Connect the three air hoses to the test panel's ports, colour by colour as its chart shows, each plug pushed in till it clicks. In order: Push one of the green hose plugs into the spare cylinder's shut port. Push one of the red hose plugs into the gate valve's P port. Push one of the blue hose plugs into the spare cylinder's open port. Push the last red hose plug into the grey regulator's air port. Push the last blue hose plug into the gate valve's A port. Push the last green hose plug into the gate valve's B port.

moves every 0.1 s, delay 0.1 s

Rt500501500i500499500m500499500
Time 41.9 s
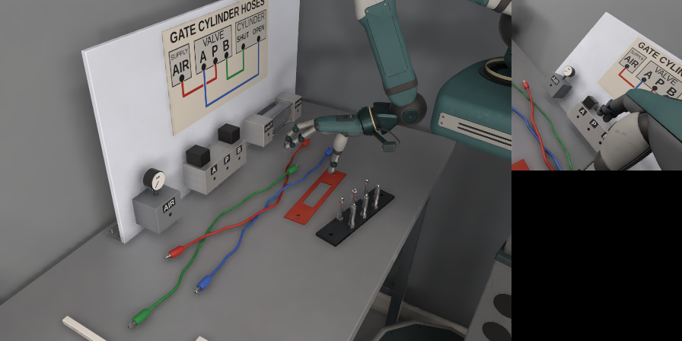C534 R529642479452588504414452515096t515488623i521606624m504606625e550526480

R501502506500502500500t500511501i500488501m500488500
R503506515500504499500i500487501
R503510526500507498500t500514501i500487501m500488500
R502513536501510496500t500513500i500488500m500488500
R501517546501511492500t500513500i500489500m500488500
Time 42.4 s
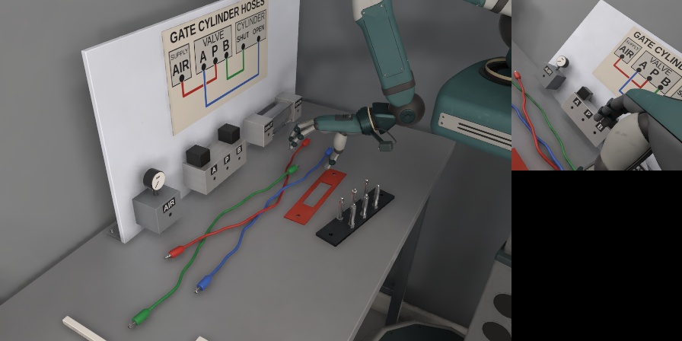C534 R530645486454589507414454522076t515501624i521591626m504593625e550528484

R501520553500512487500t500512500i500490500m500488500
R503518557499512482500t500512500i500489500m500488500
R507513560498511478500t500503500i500498500m500499500
R510510557496510478500t501513498i500491498m500496499
R510508551495508479500t500502500i500497500m500496500
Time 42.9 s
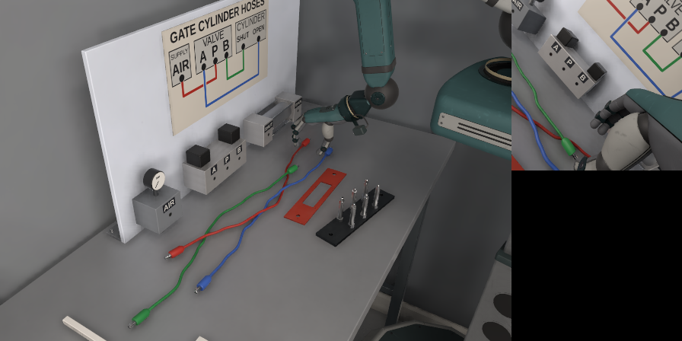C534 R532655514483598512411480540047t515517624i521577626m504579625e558522501

R508509538496505484500t500503500m500495500
R506512524498503491500t499500500i500500501m500499500
R505511512499502496500t501512498i500491498m500497499
R502506506t500499500i500499500m500499500
Ri500502500
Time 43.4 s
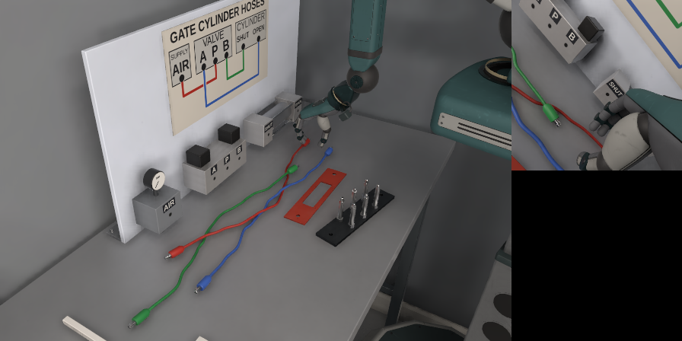C534 R536660527503600507412500547030t516526623i521569625m504574625e565519510

Ri500505501
Rt500499500i500501500m500499500
R499504500t500502500i500498500
R497511501t500507499i500494499m500498499
R495518502500499500500t500503500i500498500m500499500
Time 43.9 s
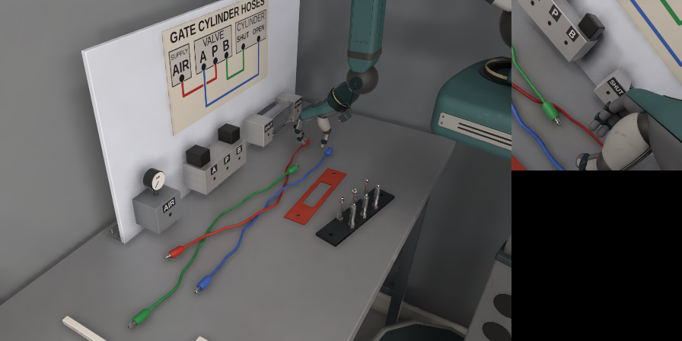C534 R536661528503600507412500547035t515522624i521572625m504573625e565520511

R494523502t500507499i500496499m500497500
R493522500t500497501i500502501m500499501
R493520497500499500500
R494515495500498500500
R494510494501497500500i500501500
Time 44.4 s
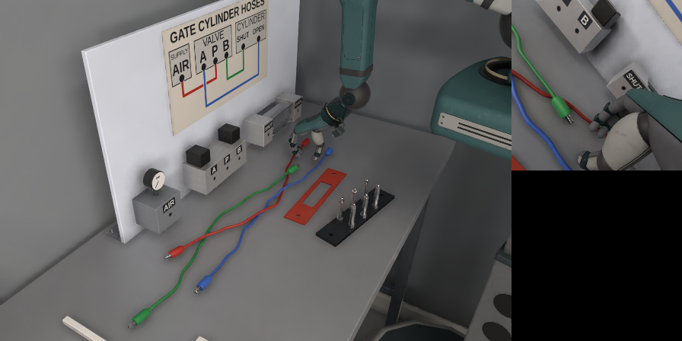C534 R532672528504600507411500546032t515523624i521570626m504571626e560531513

R492505493501497500500
R491502492500497500500
R490501489500497500500
R489501487500496500500
R488501486500496500500
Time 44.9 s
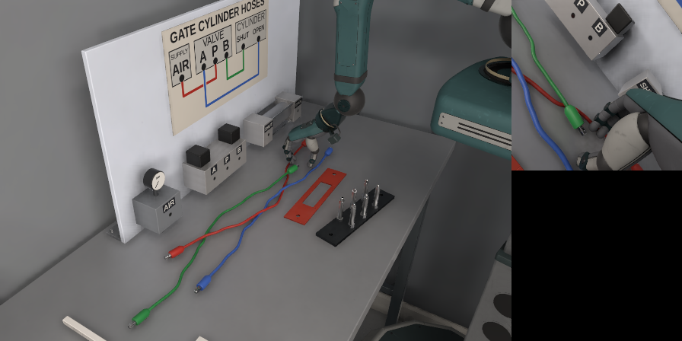C534 R528674523503600508408500540033t515522625i521571625m504571626e557534510

R488500485500496500500i500501500
R489501486500496500500
R491502488500496500500
R493502490500497500500i501502500
R495503492
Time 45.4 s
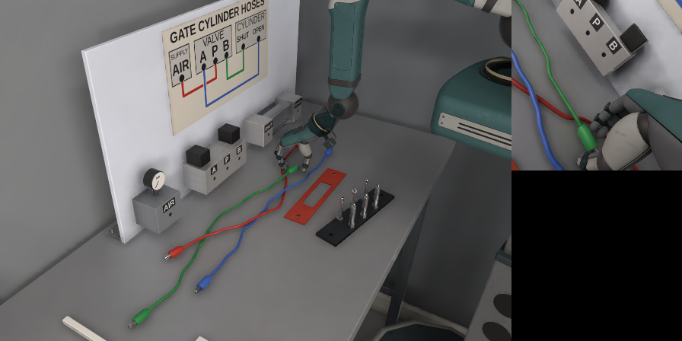C534 R523674517502600508406499533034t515522625i521570625m504571626e554534505

R497504495500499500500
hold
Rt503501500
hold
Rt504502500m500498500
R499502499t503506500i500497501m500494500
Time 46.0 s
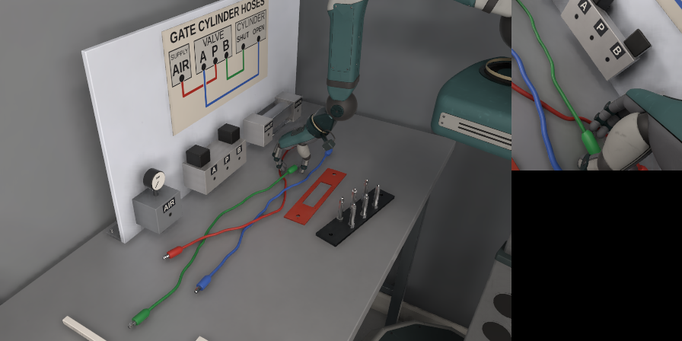C534 R522674516502600508405499532034t513522624i521571625m504571626e553534503

R499500499i500496500
Rt501505500i500496500m500494500
R500502499t500504500i500494500
R500503500t500504500
R500504500t500501500i500499500
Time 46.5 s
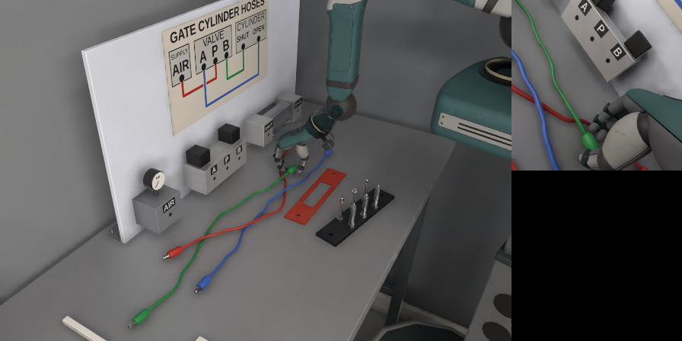C534 R521674515502600508405499532022t515528624i521566626m504563626e553534503

R501504500500500499500t501510497i500494498m500495498
Rt502517494i500489496m500492497
Rt502517495
Rt500508498i500493499m500497499
R502503500t500507498i500494499
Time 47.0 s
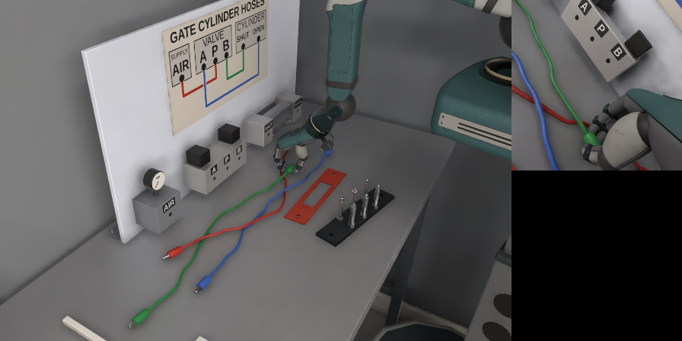C534 R521675515501600508405499532012t516535623i521563624m504560624e553534503

R502504500t500506498
R502506500t500506499i500495499
R502507499t500504499i500496499
Ri500497500m500498500
R502507500t500503500
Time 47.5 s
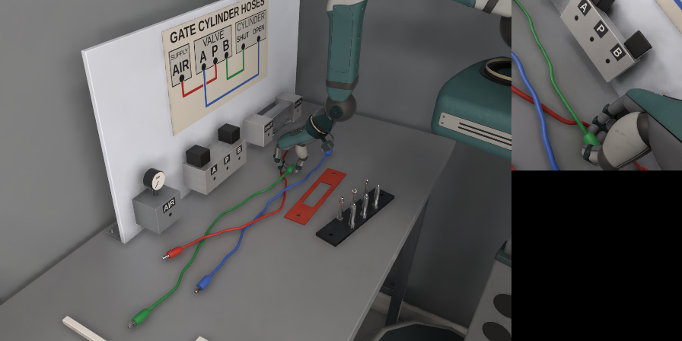C534 R521675515501600508405498532012t515534623i521563625m504560625e553535503

Rt500502500i500498500
Rt500501500i500499500
Rt501509497i500494498m500495498
Rt502519493i499487496m501492497
Rt503527488i499482493m501489495
hold
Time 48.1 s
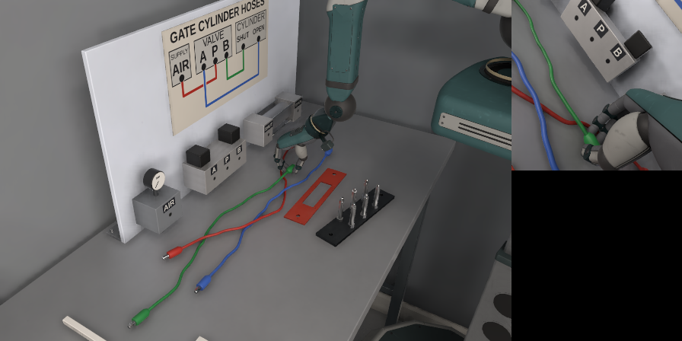C534 R520675515501600508405499532011t515534623i521562624m504559625e553535503

hold
Rt503526489
R503504500
R503499499
R502492500501497497500
R500486501503493495500
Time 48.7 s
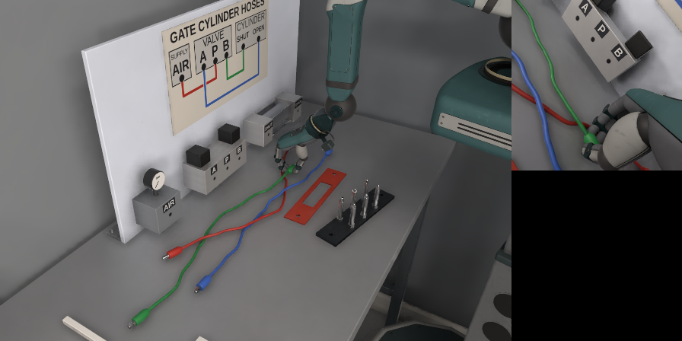C534 R521674515502600508405500532010t516535623i521562624m504559625e553534503

R499482502505489492500t502520493i500486496m500492497
R499482502506486489500t502518493i500487496
R499482503506483488500t502520493i499486496
R499483504507481486500i499486495
R498484505506479486500t502519493i499487495
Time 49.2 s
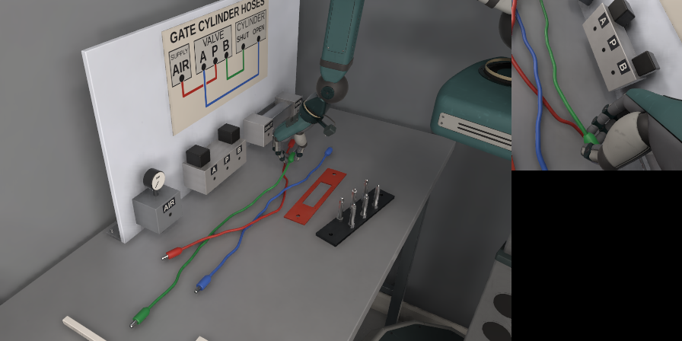C534 R521665516516597520401514509011t516535623i521562625m504559625e557524500

R497485506506478486500t502522491i499485494m501491496
R497486508505478486500t502520492i499487495m501492496
R498488510505478487500i499486495
R498491512504478487500t501519493i500487496m500492497
R498494513503477487500m500493497
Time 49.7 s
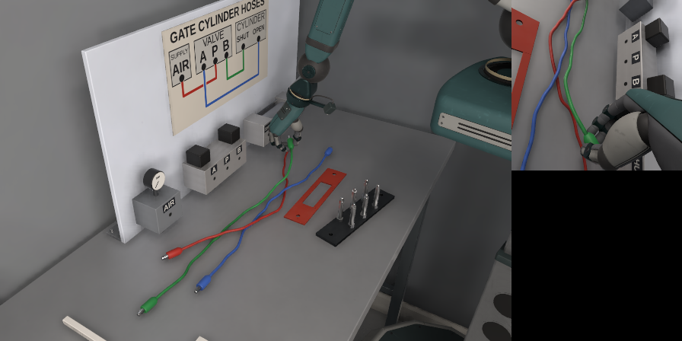C534 R520658521527589538412539473011t516535623i521562625m505559625e560518499

R497497514502477487500t501520492i500486495m500492497
R496500515501477487500t501519493i499487495
R495503517500478488500
R494507517499478489500t501522491i499485494m500491496
R494509515499480491500t502525490i499483494
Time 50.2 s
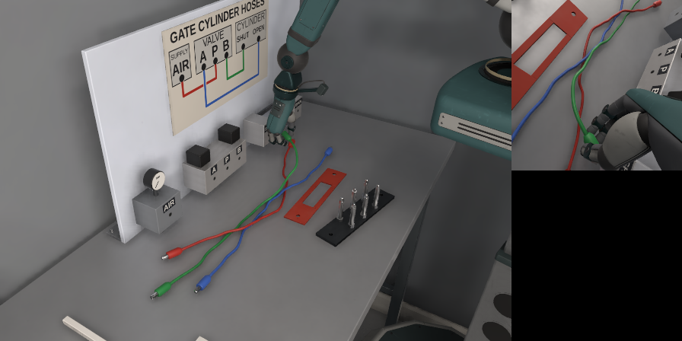C534 R518657529528581551441556443011t516535624i521562625m504559626e559521501

R494510512499483493500t502527488i499482493m501490495
R495509509499487494500
R495508507499491496500t501520492i499486495m501492496
R496505504499494498500t501518493i498487495
hold
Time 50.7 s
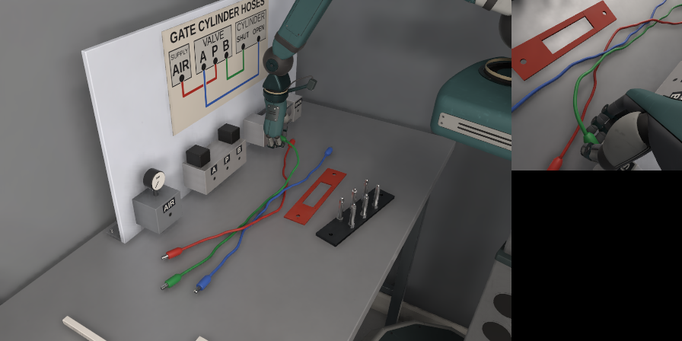C534 R515662535523580556463560429010t516535623i522561625m505559626e556530504

R500500500
hold
hold
hold
hold
R499499501499496497500
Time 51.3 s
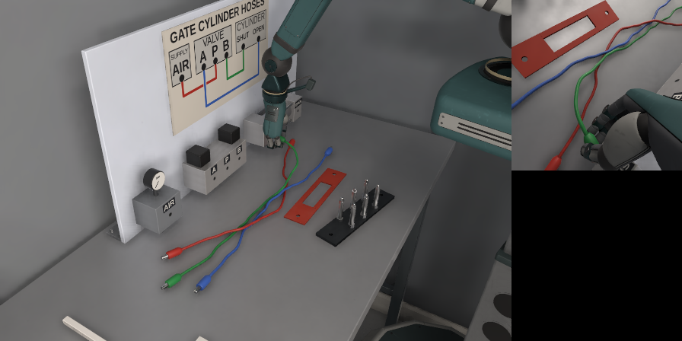C534 R515662535522580556465560428011t516535623i521561625m504559625e556531505

R498499502498491495500
R498500502497489494500
R498500501497490494500
R499499501498493496500
hold
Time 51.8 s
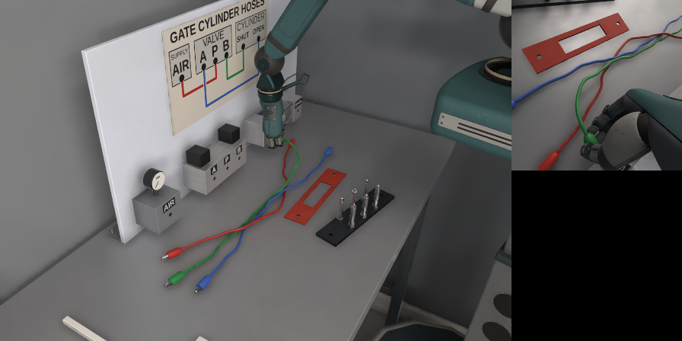C534 R514662535521580556481559422011t516535623i521561625m504559625e555534505

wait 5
R500500500
R499500500
hold
R499500501
R499500502
